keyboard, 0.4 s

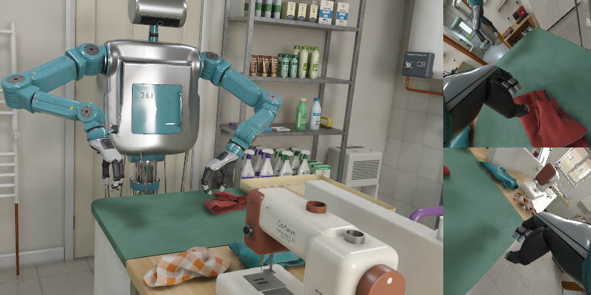R -302 435 1362, 0 100 0, 68 0 -73, 36, tips 15 21 124, 21 72 126, 4 72 126. L 13 488 1548, 0 100 0, 83 0 56, 40, tips 15 -19 124, 21 -75 125, 4 -74 125. Base. Camera 1417, 2 21 98, 100 -7 0

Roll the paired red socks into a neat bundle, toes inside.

R> x1 L> a8 f21 s9 e7
